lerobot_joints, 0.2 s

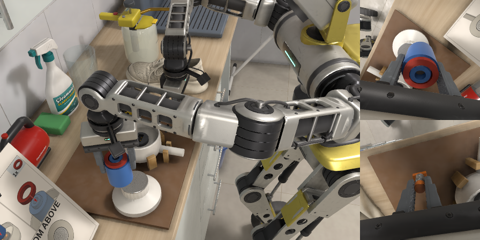R joints 103 28 -100 106 -80 84 -81, 401 -70 87, 0 0 -100, 38 93 0, 18. L joints 111 25 -108 57 -69 94 120, 570 203 180, 0 0 -100, 100 0 0, 55. Torso joints 394. Base. Camera 473 767 808, -6 -73 -68, -99 13 -5
{"right_j1.pos": 102.8, "right_j2.pos": 28.0, "right_j3.pos": -99.5, "right_j4.pos": 106.2, "right_j5.pos": -80.2, "right_j6.pos": 83.6, "right_j7.pos": -81.0, "right_grip.pos": 16, "left_j1.pos": 111.4, "left_j2.pos": 24.9, "left_j3.pos": -107.6, "left_j4.pos": 56.9, "left_j5.pos": -69.2, "left_j6.pos": 93.8, "left_j7.pos": 119.8, "left_grip.pos": 50, "t1.pos": 393.5, "forward.pos": 0.0, "left.pos": 0.0, "turn_left.pos": 0.0}

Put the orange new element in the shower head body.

{"right_j1.pos": 106.7, "right_j2.pos": 27.2, "right_j3.pos": -95.8, "right_j4.pos": 103.2, "right_j5.pos": -75.2, "right_j6.pos": 88.6, "right_j7.pos": -82.7, "right_grip.pos": 6, "left_j1.pos": 111.4, "left_j2.pos": 24.8, "left_j3.pos": -107.6, "left_j4.pos": 56.8, "left_j5.pos": -69.2, "left_j6.pos": 93.8, "left_j7.pos": 119.8, "left_grip.pos": 37, "t1.pos": 393.5, "forward.pos": 0.0, "left.pos": 0.0, "turn_left.pos": 0.0}
